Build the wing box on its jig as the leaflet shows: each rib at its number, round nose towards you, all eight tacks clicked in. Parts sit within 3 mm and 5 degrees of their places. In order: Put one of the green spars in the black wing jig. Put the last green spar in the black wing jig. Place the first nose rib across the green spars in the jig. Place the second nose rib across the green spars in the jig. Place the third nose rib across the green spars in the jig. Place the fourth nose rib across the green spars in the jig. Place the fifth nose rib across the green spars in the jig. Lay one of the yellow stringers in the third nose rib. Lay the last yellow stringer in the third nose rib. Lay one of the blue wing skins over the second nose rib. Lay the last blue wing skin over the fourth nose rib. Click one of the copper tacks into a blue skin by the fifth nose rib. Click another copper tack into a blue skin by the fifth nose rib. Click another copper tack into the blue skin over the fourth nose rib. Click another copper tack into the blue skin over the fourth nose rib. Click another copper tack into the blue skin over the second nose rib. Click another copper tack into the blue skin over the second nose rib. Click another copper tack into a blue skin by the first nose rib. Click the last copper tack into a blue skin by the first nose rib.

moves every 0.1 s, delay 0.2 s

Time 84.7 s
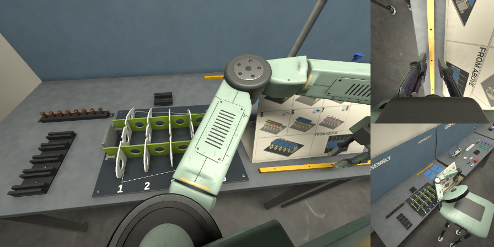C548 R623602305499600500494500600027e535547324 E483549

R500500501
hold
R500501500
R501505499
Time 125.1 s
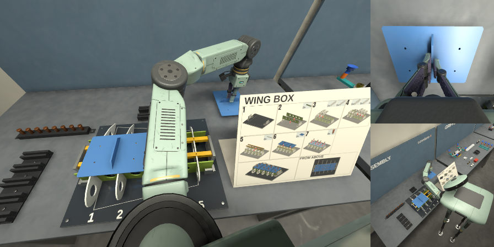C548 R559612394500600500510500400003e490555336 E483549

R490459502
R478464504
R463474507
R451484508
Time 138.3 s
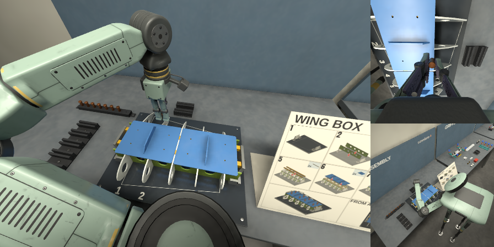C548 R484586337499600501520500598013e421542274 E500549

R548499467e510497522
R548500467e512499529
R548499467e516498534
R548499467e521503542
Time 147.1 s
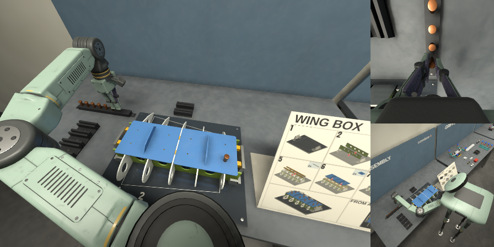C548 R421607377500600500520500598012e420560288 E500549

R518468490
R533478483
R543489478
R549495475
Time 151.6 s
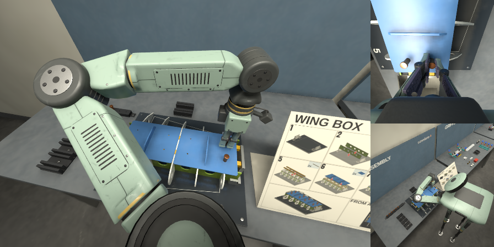C548 R535597318500600500520500598014e445544312 E500549

hold
hold
R500498500
R500492500
R500484498
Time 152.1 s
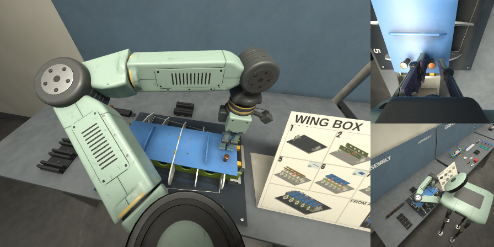C548 R535597318500600500520500598027e445543313 E500549

R500478489
R499478479500500500503
R500485471
R500495470
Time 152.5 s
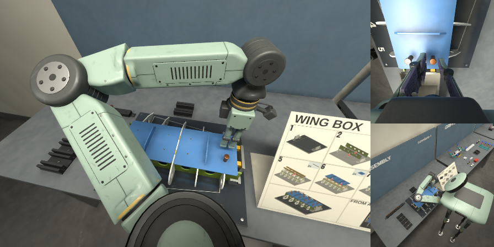C548 R535591317500600500520500598027e446541311 E500549

R500500476e501500501
R500501484e501506505
R500501492
hold
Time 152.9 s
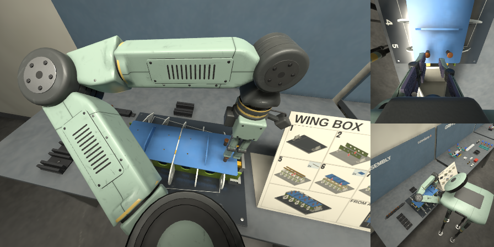C548 R535587305500600501520499598030e446538310 E500549

hold
hold
hold
B500504500
B501510500
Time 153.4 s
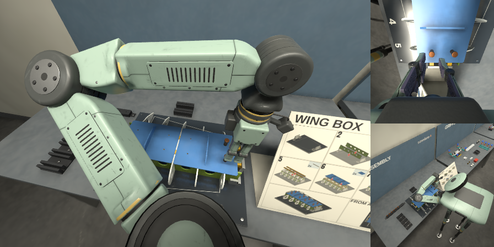C548 R535588303500600500520500598030e446539311 E500549

B501519500
B500526500
B500532500
B500537499
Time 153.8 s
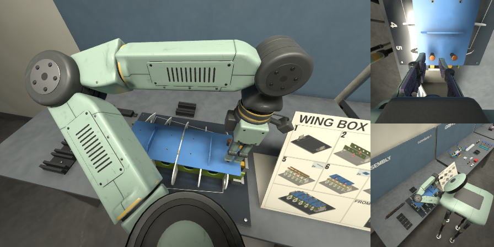C548 R535588303500600500520500598030e446539311 E500549

B501539499
B501541499
B501540500
B500537500
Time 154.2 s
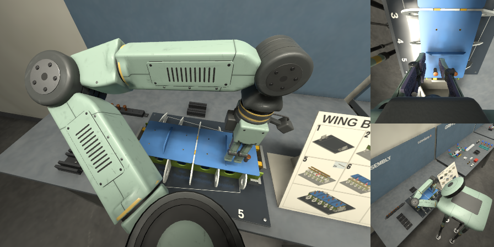C548 R535588303500600500520500598030e446539311 E500549

B500534500
B500528500
B500521500
B500514500
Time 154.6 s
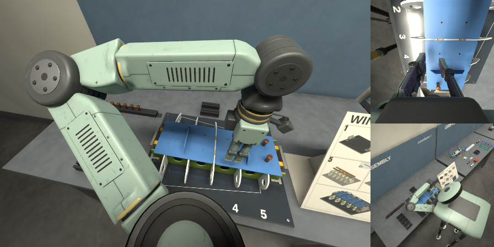C548 R535588303500600500520500598030e446539311 E500549

hold
hold
hold
hold
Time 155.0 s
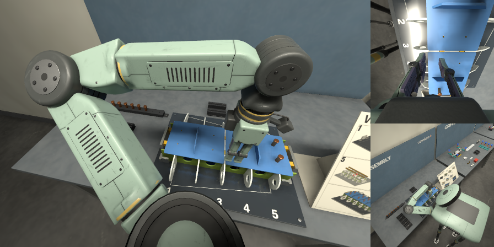C548 R535587303500600500520500598030e446539311 E500549

hold
R493501506500500500497
R486502513
R475503522
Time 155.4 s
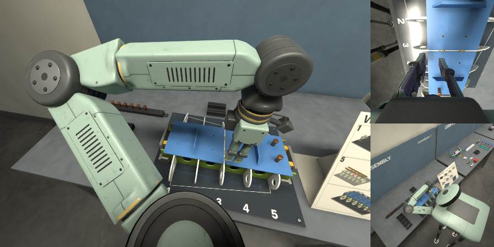C548 R535588303500600500520500598030e446539311 E500549

R467503530
R462504535e471525481
R461505536e472510471
R459505536e476504469
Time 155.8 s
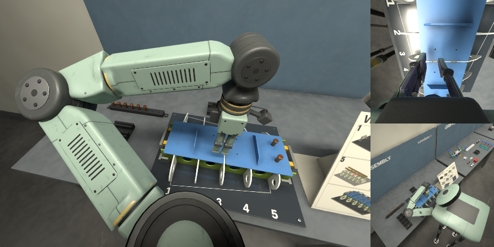C548 R525589312500600500520500598027e437547307 E500549

R459504536e480497468
R458504538e484501474
R459504538e488504481
R459504538e491497481
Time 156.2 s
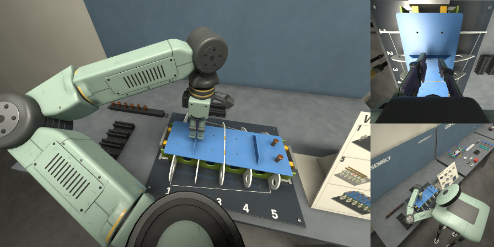C548 R509591327500600500520500598027e427550295 E500549

R459505538e494496485
R459504537e495502492
R459504537e496508498
R458504538e498507501
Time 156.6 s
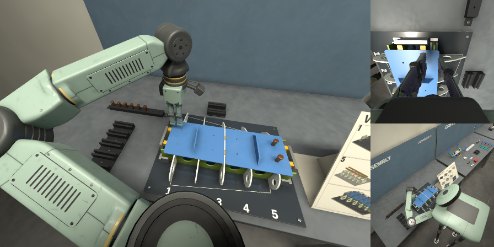C548 R491592343500600500520500598027e423550287 E500549

R460505537e501499501
R459505538e504491502
R459505539e505494506
R460506538501500500500
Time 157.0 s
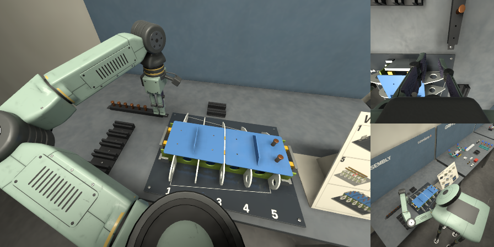C548 R475594358500600499520501598027e422553287 E500549

R463509534
R470515528
R480520520
R491519511
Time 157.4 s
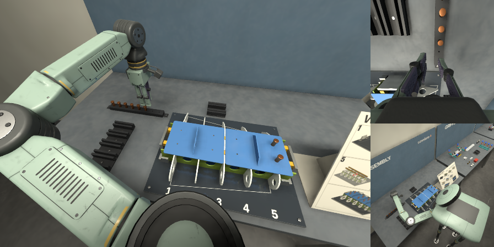C548 R458597373501600499520501598027e424553291 E500549

R496514504
R499507501
hold
hold
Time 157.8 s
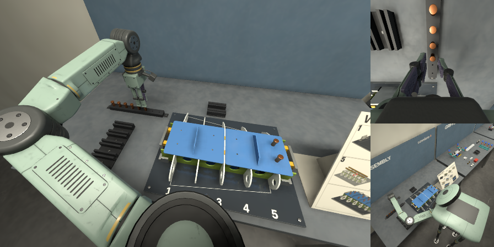C548 R452605378501600500520500598027e424557293 E500549

R501500500
R501501500
R501505500
R501510501
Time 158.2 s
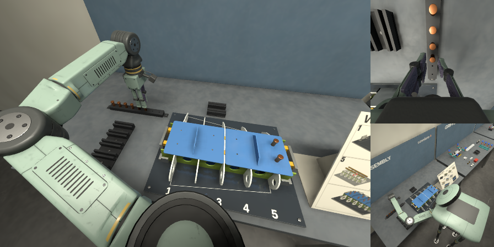C548 R452605378500600500520500598027e424558293 E500549

R501514501
R501515500
R500513500
R500508500
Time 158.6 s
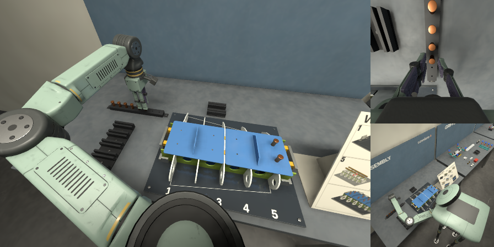C548 R453609378500600500520500598027e424559294 E500549

R500504500
hold
hold
R500500500500500500472
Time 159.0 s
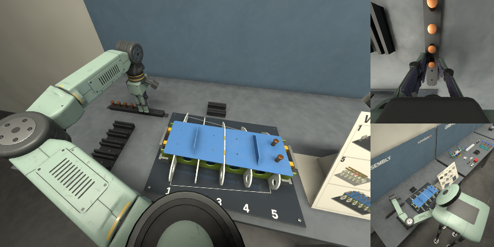C548 R453613378500600500520500598027e423561293 E500549

hold
hold
hold
hold
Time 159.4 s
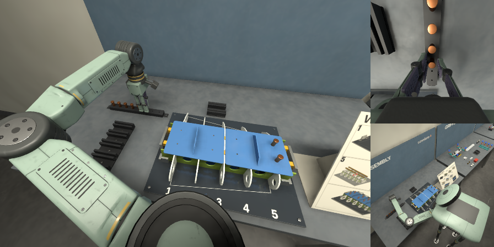C548 R453613378500600500520500598019e423561293 E500549

hold
hold
hold
R500498500
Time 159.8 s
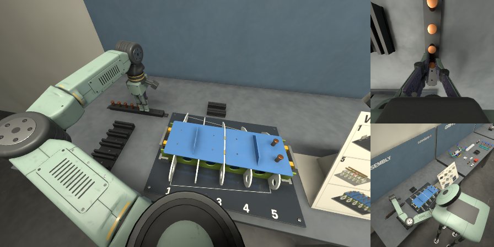C548 R453613378500600500520500598013e423561293 E500549

R500491500
R500482500
R500471500
R501464499
